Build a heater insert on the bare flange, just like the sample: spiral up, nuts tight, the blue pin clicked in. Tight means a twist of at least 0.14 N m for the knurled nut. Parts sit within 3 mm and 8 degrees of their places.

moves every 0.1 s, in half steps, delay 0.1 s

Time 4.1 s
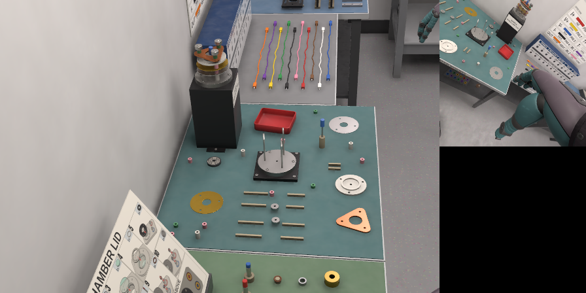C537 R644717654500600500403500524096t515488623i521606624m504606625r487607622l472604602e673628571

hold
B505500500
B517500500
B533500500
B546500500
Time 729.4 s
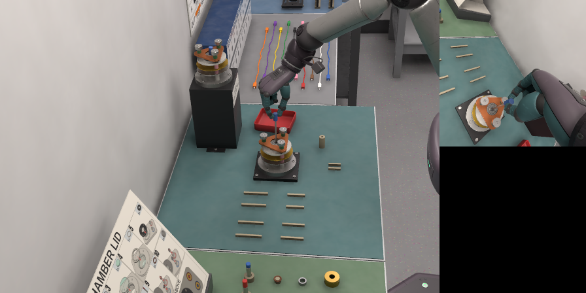C537 R520747618498600499406498466001t516536624i516558625m507545562r490543555l478542551e594643580

R502504501
Rt500512495i502486495
R502502501
R502504501
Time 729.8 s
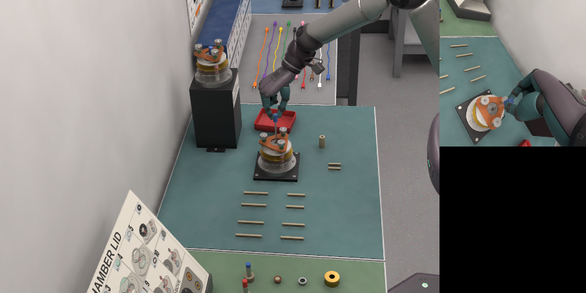C537 R520747618498600499406498466000t516537624i516557625m507545562r490543555l478542550e593643580

R502504501
R502506501
R504506499
hold
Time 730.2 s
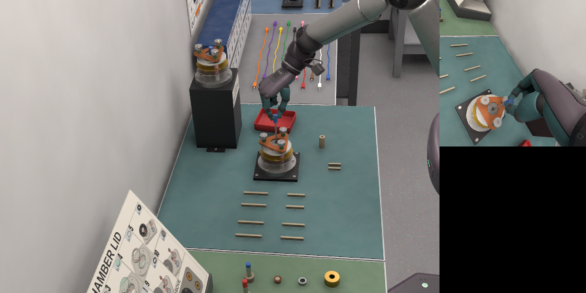C537 R520748618498600499406498466000t515537624i516556625m507545562r490543555l478542550e593644580

R503504499
R502504501
R502506501
R501506503t502513496
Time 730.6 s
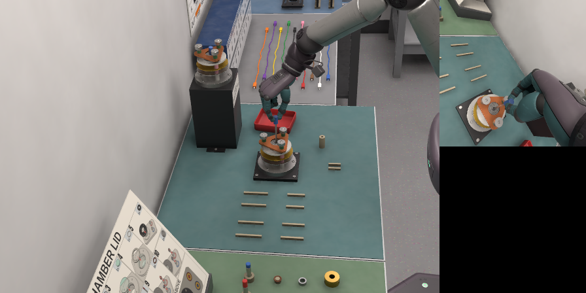C537 R520750618498600499406498466000t515537624i516556625m507545562r490543555l478542550e592644580

R502506501
R502506501
R504506501
R504504501
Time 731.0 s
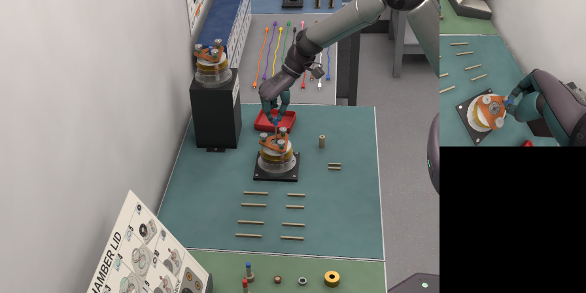C537 R520751618498600499406498466000t516537624i516556625m507545562r490543555l478542550e592644581

hold
hold
hold
hold
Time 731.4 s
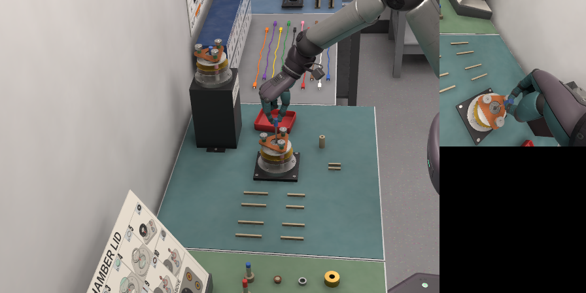C537 R520751618498600499406498466000t516537624i516556625m507545562r490543555l478542550e591645581

hold
R503500499
R501502498
R501504498
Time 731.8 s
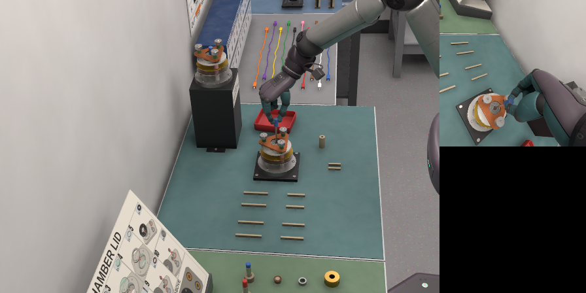C537 R520752618498600499406498466000t516537624i516556625m507545562r490543555l478542550e591645581

R503506499
R503508499
R502508501
R502506501
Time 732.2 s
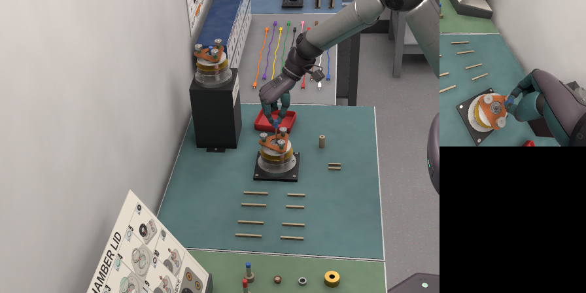C537 R520753617498600499406498466000t516538624i516554625m507545562r490544555l478542550e591645581

R502506501
R502506501
R503506499
R502506501
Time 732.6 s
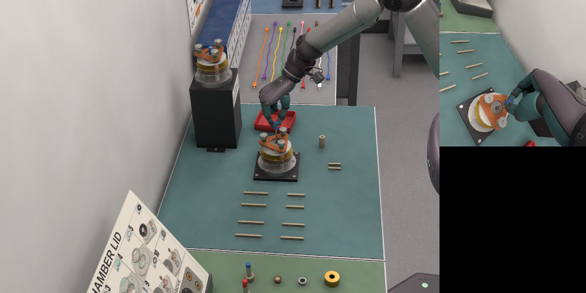C537 R520754618498600499406498466000t516538624i516554625m507545562r490543555l478542550e590646582

R503506499
R502498501
hold
hold
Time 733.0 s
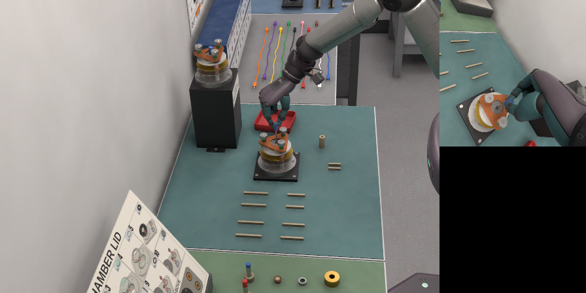C537 R520755618498600499406498466000t516538624i516554624m507545562r490544555l478542550e590646582

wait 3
R503498499
R503500499
R503502499
R504504499
R504506499
R502498501
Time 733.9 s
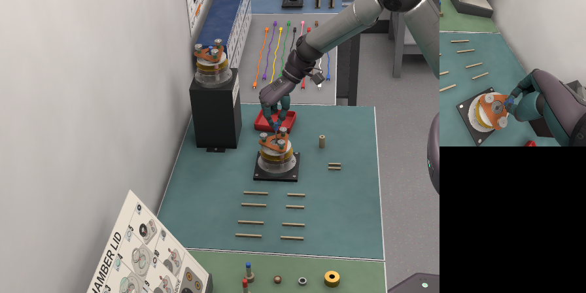C537 R520755617498600499406498466000t516538624i516554624m507545562r490544555l478542550e590646582

hold
hold
hold
hold
hold
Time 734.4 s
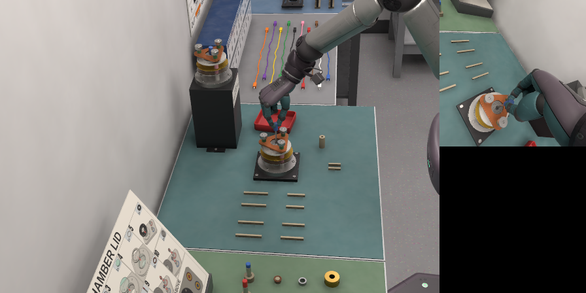C537 R520755617498600499406498466000t516538624i516554624m507545562r490543555l478542550e590646582

Rt501511496i502490496
R504500499t500506498i501495498
R504502501t500504499i500497499m500500501r500499501l500499501
R504506501m500500502r500499502
R502508501i501496499l500499502
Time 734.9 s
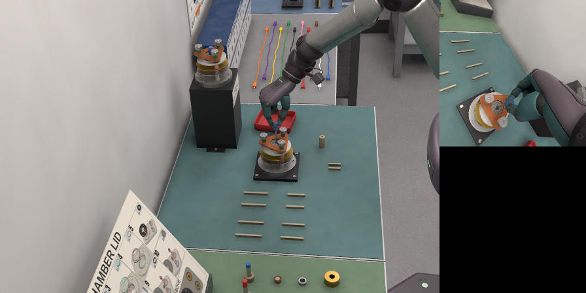C537 R520755618498600499406498466000t515537624i516554625m507545563r490543556l478542551e590646582

R502510501t501505498i501495498
R502510501t501507498i501493498
R502508501t501504499i501495499
R503506499
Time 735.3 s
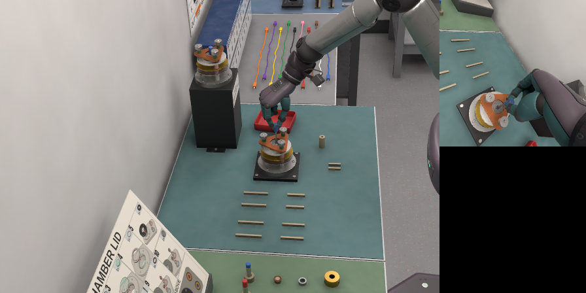C537 R520756618498600499406498466000t515538624i516554625m507545564r490543557l478541553e589646583

R503506499t501505499i501495498
R502508501t501507498i500494497l500500499
R504508501t502509497i501493497m500500499r500500499l500501499
R504508501t501510497i501492497
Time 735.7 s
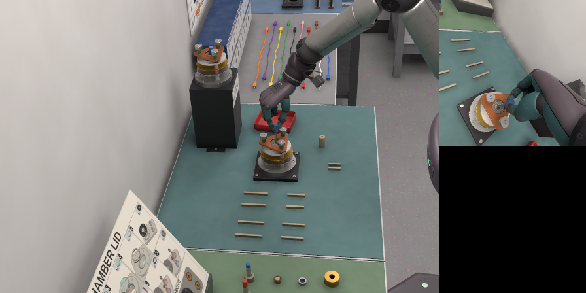C537 R520757618498600499406498466000t515537624i516554624m507545564r490543557l478541552e589647583

R502498501t502512496i502489496
R502498501r500501499l500500499
hold
Ri502489496
